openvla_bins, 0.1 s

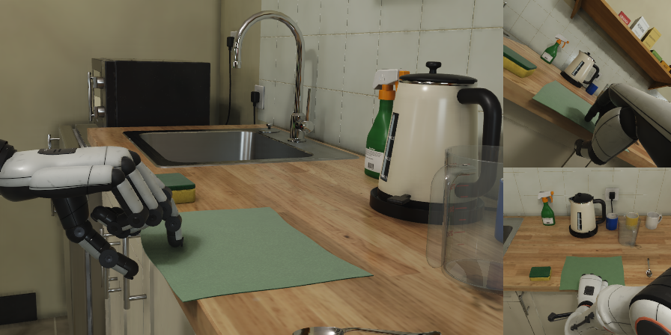R -130 103 688, 51 81 29, 83 -55 8, 26, tips 21 34 177, 21 101 178, 9 62 105, -14 57 94, -30 55 85. Camera 1156, 3 -98 -21

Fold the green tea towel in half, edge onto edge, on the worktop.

129 127 127 130 130 117 45 128 128 128 129 128 128 128 128 128 128 128 128 128 128 128
